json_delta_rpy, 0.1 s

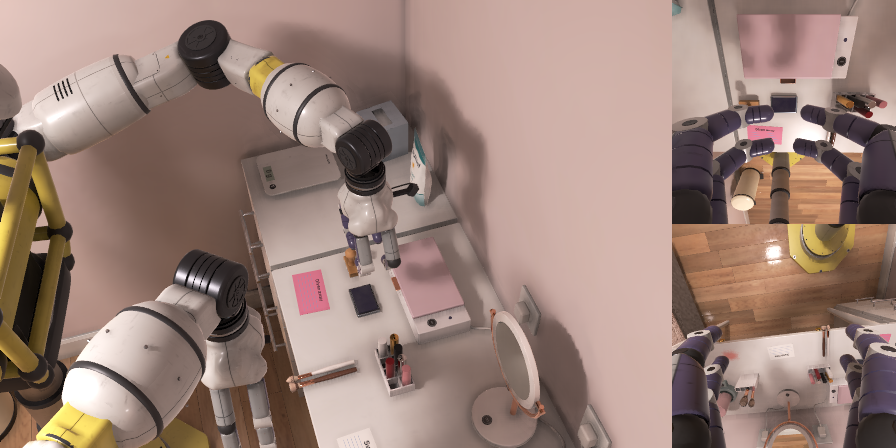R 550 -290 1087, 0 0 -100, -7 100 0, 202, tips 29 -117 235, 29 116 235, -29 116 235, -29 -116 235. L 813 113 944, 0 0 -100, 16 -99 -1, 39, tips 29 37 214, 29 -28 211, -29 -28 211, -29 28 211. Camera 736 -968 2301, 0 66 -75, 99 -9 -7

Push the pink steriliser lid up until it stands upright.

{"left": {"position": {"x": -0.2, "y": -6.3, "z": -15.4}, "rotation": {"roll": 0.0, "pitch": 0.1, "yaw": 0.6}, "grip": 0.15, "thumb": {"thumb_x": 0.0, "thumb_y": -3.6, "thumb_z": 0.6}}}
